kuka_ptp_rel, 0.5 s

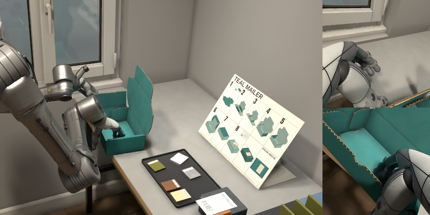R joints 25 16 -65 101 1 -77 69, 503 38 764, -10 9 -99, 99 14 -8, 93, tips 9 -5 134, 25 107 135, 6 100 135, -11 108 132. L joints 0 13 -23 112 -24 -76 116, 571 259 843, 60 -32 -74, -29 -94 17, 53, tips 13 -16 134, 25 -85 136, 7 -86 135, -11 -87 132. Torso joints 792. Base. Camera -145 -1275 1775, 50 71 -50, 84 -53 8

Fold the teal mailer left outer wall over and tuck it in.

R: GRIP(93.6)
R: SET_middle({middle_x 0.7, middle_y 15.7, middle_z 1.0})
L: PTP_REL {A1 0.04, A2 -0.05, A3 -0.02, A4 -0.10, A5 -0.04, A6 0.03, A7 0.02}
L: GRIP(53.6)
